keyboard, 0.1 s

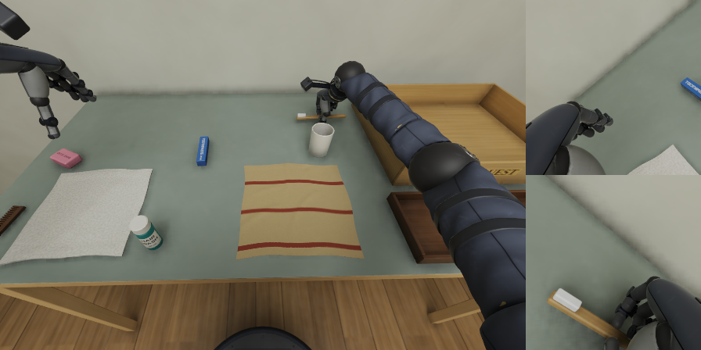R 197 455 658, 0 100 0, -3 0 100, 3, tips 18 33 106, 19 59 108, 6 43 67, -10 40 59, -21 40 54. L -358 239 367, 0 100 0, 0 0 -100, 96, tips 15 12 123, 21 -106 124, 4 -106 125, -13 -107 122, -28 -104 102. Base. Head 0 49. Camera 474, 0 75 66, 100 0 0

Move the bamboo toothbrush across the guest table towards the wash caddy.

R> r1 x3 ring 0 1 -1 little 0 0 -1
